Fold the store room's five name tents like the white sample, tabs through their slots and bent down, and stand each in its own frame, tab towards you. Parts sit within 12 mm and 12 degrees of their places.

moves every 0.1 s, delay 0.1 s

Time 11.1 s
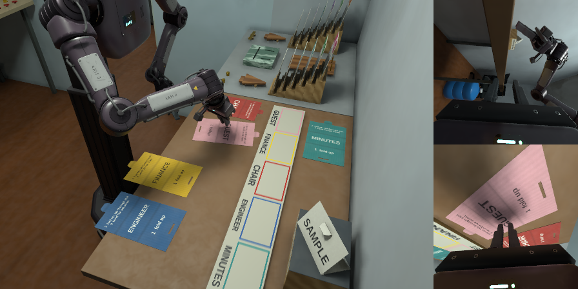C542 R512694495527591532423500564010e436633423 L463700516535500406500400500030e456636618

R498515500
R499511500
R499505500
hold
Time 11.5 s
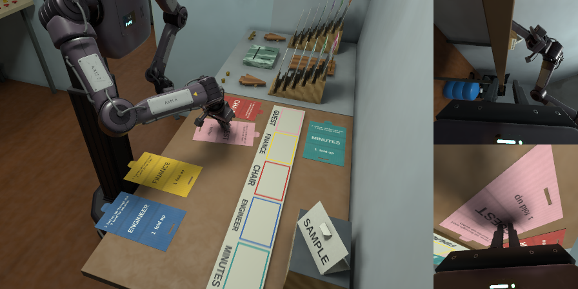C542 R512699495527591533423500563010e435635424 L463700516535500406500400500030e456636618

hold
R493502501 L500500498
R486502504 L501500496
R474502508 L501500494
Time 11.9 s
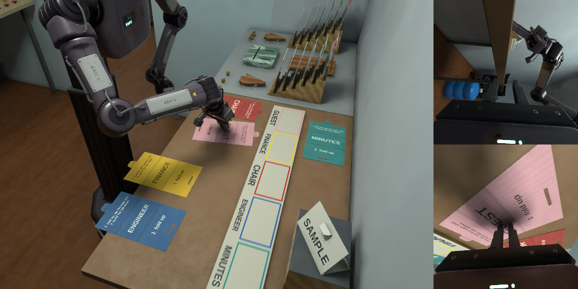C542 R511699496527590533423500563010e435635424 L463700516535500406500400500030e456636618

R465502511 L501499494
R460502512500500501500 L502499493
R461502512 L502499493
R471502509 L502499495
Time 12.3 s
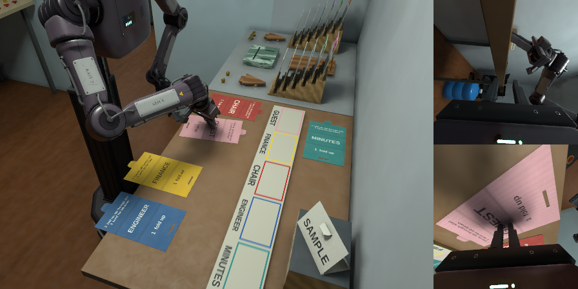C542 R496699501527591533423500563010e428637422 L464700513535500407500400500030e457637617

R481501506 L501499496
R490494503
R495488501
R499489500
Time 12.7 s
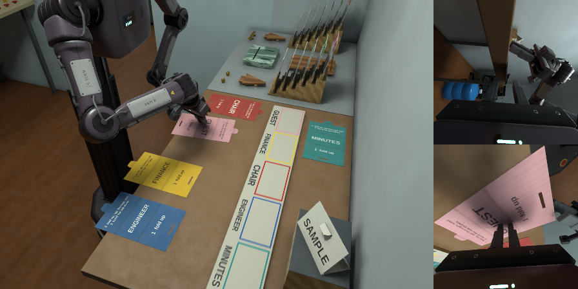C542 R490697503527591533423500563010e423638421 L465700512535500406500400500030e457638616

hold
L499500500
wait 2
L503500503500503500500
L506500505500506500500
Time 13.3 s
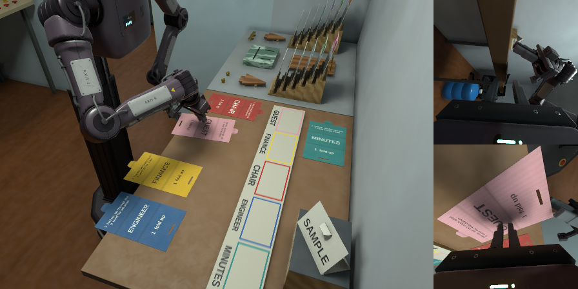C542 R490696503526591533423500563010e424638421 L465700512535500406500400500030e457638616

L505499504
hold
L498500500
hold
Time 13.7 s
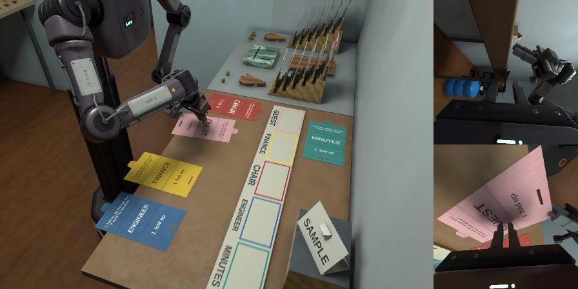C542 R490696503526591533423500563010e424638421 L467700513530500405500400500030e460635618

R500499498501500500520 L499500499500501499470
R504497491503500503500
R507494483507500507500
R510492477510499510500
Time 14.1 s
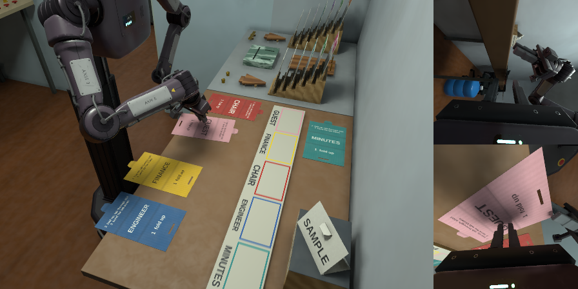C542 R491695501525590535423497563010e424637420 L467700513530500404499400500030e460635618

R511492475512499512500
R511493475513499513500e515486492
R512495476514499514500e520480490
R513497476514499514500e525478493
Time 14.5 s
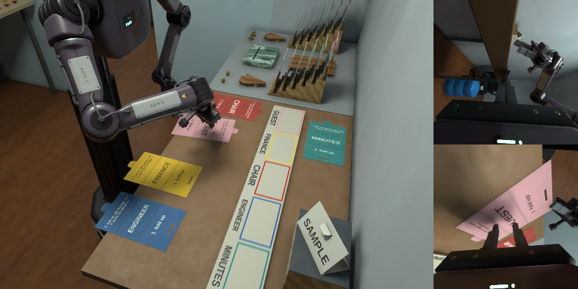C542 R496692491509586550425473560030e428632416 L467700513530500404499400500000e460636618

R514497476513498513500e529477497 L499499500
R514493477513499513500e533476501 L498494500
R514488477513499513500e536474506 L498489501499501498500
R511483479513499513500e538473512 L498486502499502495500
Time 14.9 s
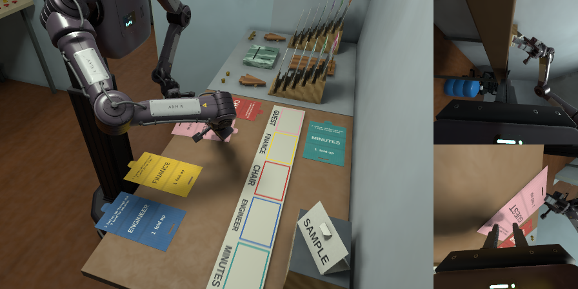C542 R502691480491574567432446550030e440622414 L466699513530500404499400500000e460635618

R507478481513499513500e540469516 L498486503498502493500
R502479486512499512500e536468518 L497490503497503492500
R499483490510499510500e531471520 L497494503497503492500
R495485493509500509500e527478522 L498496504498503491500
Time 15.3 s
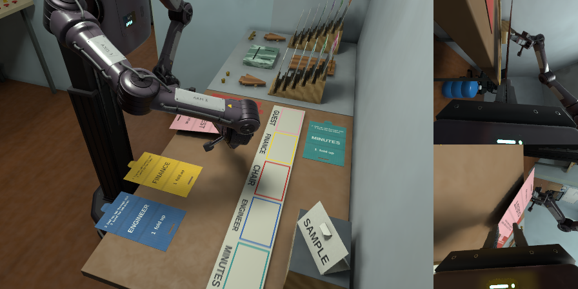C542 R506683472477556580444425536030e456609420 L466694514526494404490401503000e462633620

R493484496510500509500e522481521 L498497504497504489500
R490485499511499511500e515483514 L498498503497504488500
R487489502512499513500e508492507 L498499502497503490500
R485495507513499513500e502504506 L498498502497503492500
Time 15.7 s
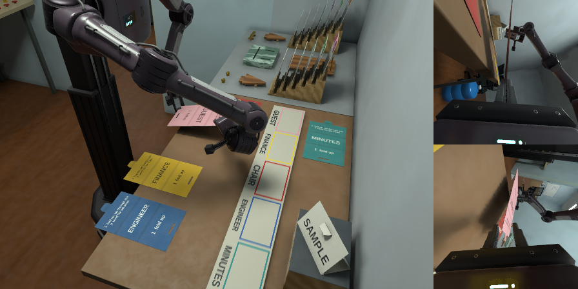C542 R504676469468536587458412521030e465599427 L465693516518486403473404509000e463634618

R486501515509499509500e500510505 L498499501498502494500
R487504522e497511503
R490504520e496508498 L500499500
R492503514e495506497
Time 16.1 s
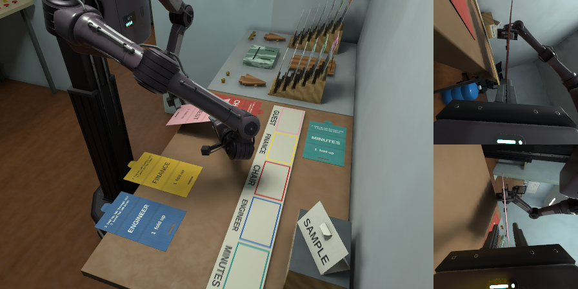C542 R499676475464523590468406511030e465602428 L465693516515483403467406512000e463635617

R495501508e498504499
Re500502501
hold
hold
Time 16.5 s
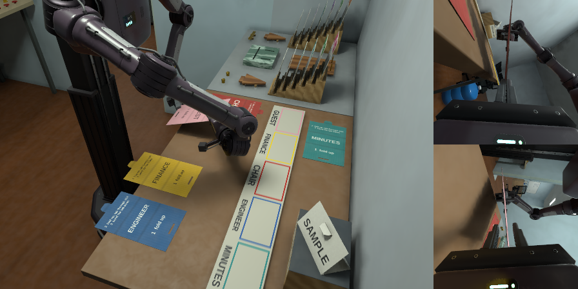C542 R497677479464524590468406512030e463604427 L465693516515482403467406512000e463635617

R498499500500500500470
hold
hold
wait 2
R499499500
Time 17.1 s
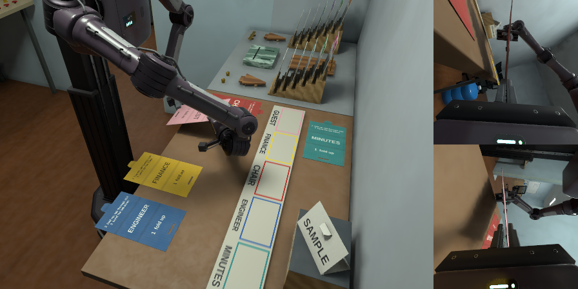C542 R497677479464524590468406512001e463604427 L465693516515483403467406512000e463635617

hold
R501499498499500496500 L500497498502500504500
R504499495497500490500 L503493495504500510500
R506498492495501486500e486495477 L506490493505500513500
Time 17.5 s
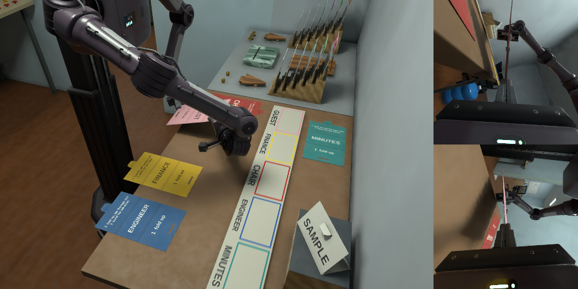C542 R498677479465526590464408513001e462603425 L466692516516485402472405510000e465632619

R506498491494501484500e481495472 L507489491505500515500
R507498491494500482500e481496477 L509488490505500516500
R508499491494500482500e482496480 L509487490506500517500
R508499492494501482500e480498480 L510488490506500517500
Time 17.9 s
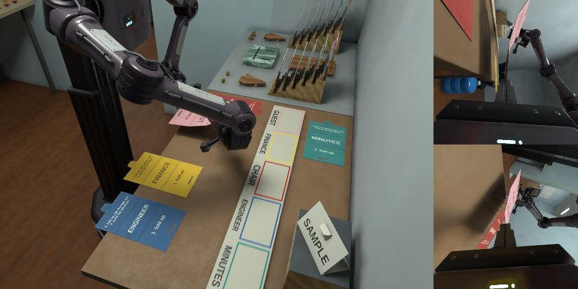C542 R501676475472540587445419519001e456602416 L469688512518496402492400503000e469627623

R507499492494501482500e480500481 L511488490505500516500
R507500491494500482500 L511488489505500516500
R506501491494500482500 L512489489506500516500
R506501492494500482500 L513490489506500516500
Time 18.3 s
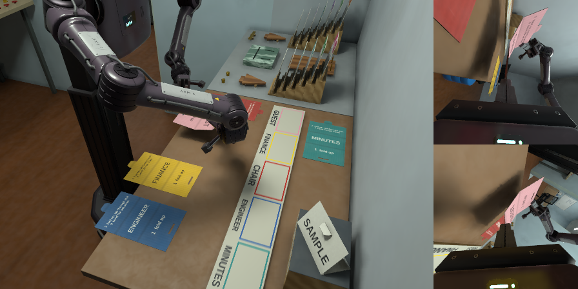C542 R505676471485554583425439527001e447601407 L474683508517509402517402494000e473619626

R506501492494500482500 L514490488505499516500
R506501492494500482500 L515490488505499516500
R506502492494500482500 L515490488506500516500
R506504492494500483500 L516491488506500516500e513490497
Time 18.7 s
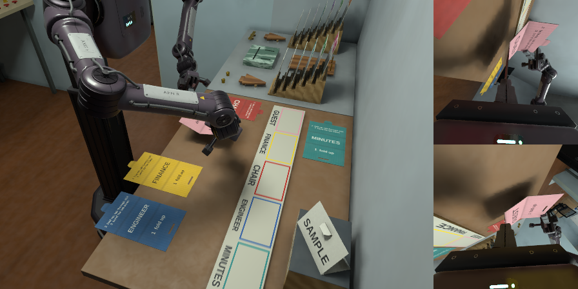C542 R508677467502564577412465531001e438600401 L480678503513522403541410485000e476613628

R506504492494500483500 L517493488505500516500
R506504492494500482500 L518494487505500517500
R505505492494500482500 L517494487505500517500
R505505492495500482500 L517494487505499516500
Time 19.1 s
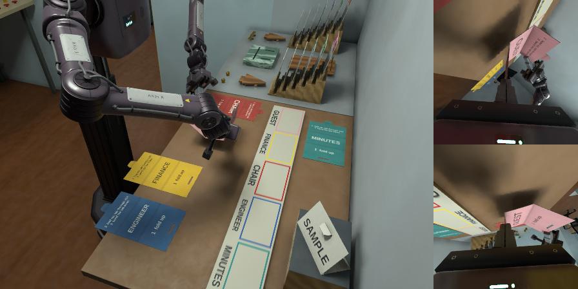C542 R512680463523569569406497534001e427600396 L489675497504535406565428476000e482609625

R506506492495499482500 L518495487506499516500
R506506492494500482500 L520497487505500516500
R506507492494500483500 L521498487505500517500
R506508492494500483500 L521498487505500517500
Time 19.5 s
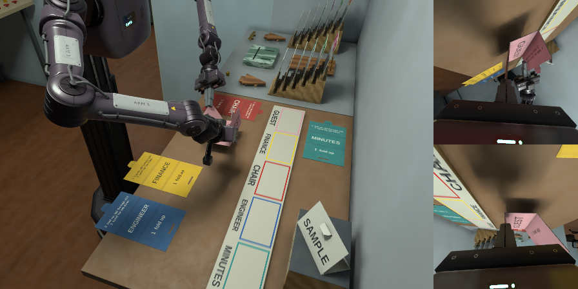C542 R514682460539567563408522533001e422602395 L497674492496542409579445471000e487609621

R506508492494500482500 L520499486505500516500
R505509492495499482500 L520500486505499516500
R506509492495499482500e497508502 L521500487506499516500
R506509492494500482500 L522501487505500516500
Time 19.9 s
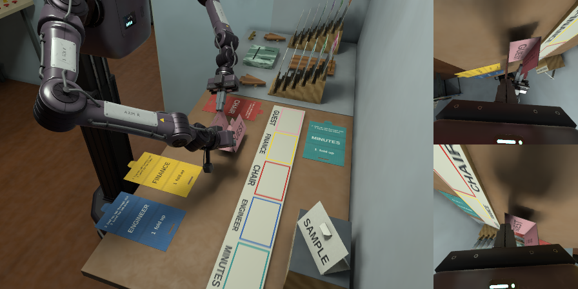C542 R518687455558558557419552529001e416605395 L507674485484548414591473468000e496611610

R506509492494500482500 L522503487505500516500e519500469
R503508495495500485500 L517503490505500515500
R500504499497500489500 L511502495505500513500
R498502501 L507502498504499511500
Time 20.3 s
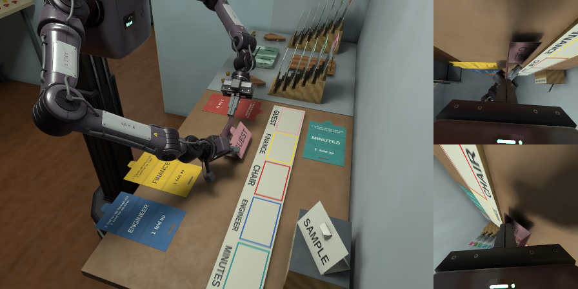C542 R520691452570549552433570524001e415609396 L516675480472550418594496466000e502611601

R498501501500499500500 L506502499503499510500
R500501501502499504500 L506503499503500509500
R501502501503500507500 L506505499503500507500
R501504500503500508500 L505508499503500507500
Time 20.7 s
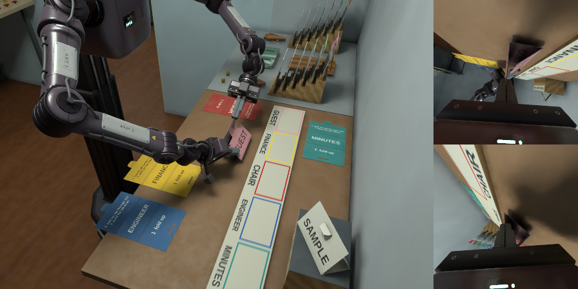C542 R520692452570548552433570524001e416609396 L519676478464549421593515467000e504612593

R500504501503499507500 L505509499503500507500
R500504501503499507500 L505508499503500508500
R500504500503500507500 L505506499503500509500
R500503500503500508500 L507507498504500512500
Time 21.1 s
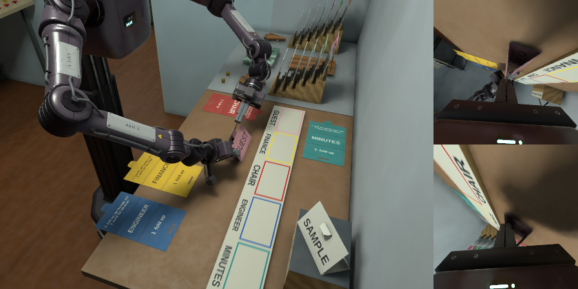C542 R521694452564554555425561527001e418609397 L522680477458548423591527468000e506612585

R501502500503499509500 L509508497506500515500
R501503500503499509500 L510510496507500517500
R501503499503500508500 L509511497507500517500
R500503499502500506500 L505507498505501510500
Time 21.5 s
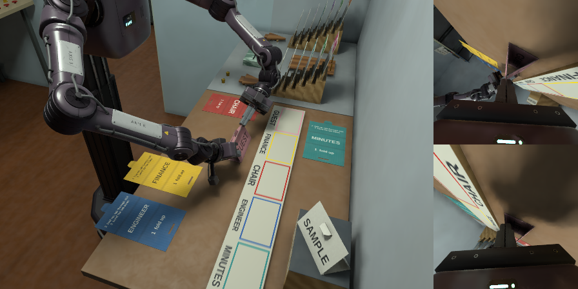C542 R522694452558558557419552529001e421608397 L526682476449543426583547470000e508611572

R500502500502500504500 L501505500502500501500
hold
hold
L498505501501500499530
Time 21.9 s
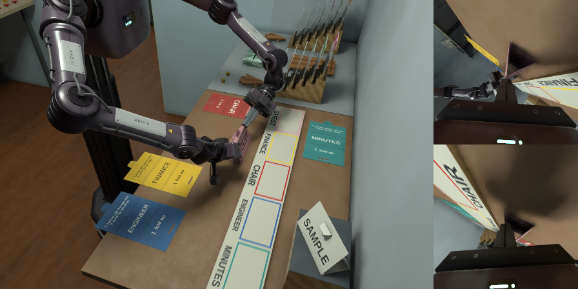C542 R522694452554560558417546530001e423608397 L527682476445541427578555472000e508610564

hold
hold
hold
R498503500500500501500
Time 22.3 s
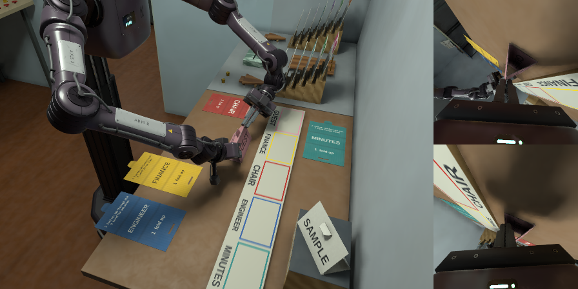C542 R522694452554560559417546530001e423608397 L527683476445542428579555472011e508611564

hold
hold
hold
hold
